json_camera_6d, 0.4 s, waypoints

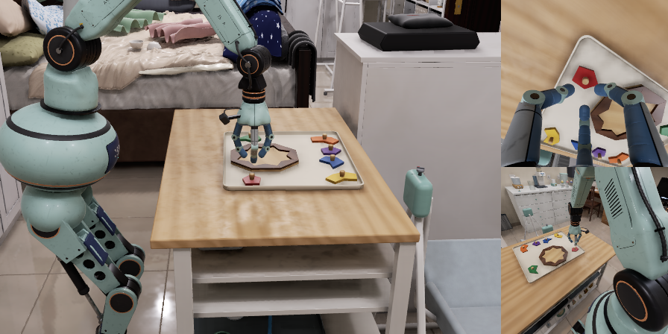R 7 -34 1574, -1 92 38, -5 -38 92, 36, tips 0 -26 146, 22 13 147, -22 13 147. Base. Camera 661, 1 -92 -39
{"arm": {"position": [0.007, -0.034, 1.574], "rotation": [-0.998, 0.013, -0.054, -0.055, -0.385, 0.921], "gripper": 0.036, "thumb": [0.000, -0.026, 0.146], "index": [0.022, 0.013, 0.147], "middle": [-0.022, 0.013, 0.147]}, "base": [0.000, 0.000, 0.000]}

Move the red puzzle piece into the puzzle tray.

{"arm": {"position": [0.004, 0.020, 1.599], "rotation": [-0.998, 0.015, -0.053, -0.055, -0.385, 0.921], "gripper": 0.036, "thumb": [0.000, -0.026, 0.147], "index": [0.022, 0.013, 0.147], "middle": [-0.022, 0.013, 0.147]}, "base": [0.000, 0.000, 0.000]}
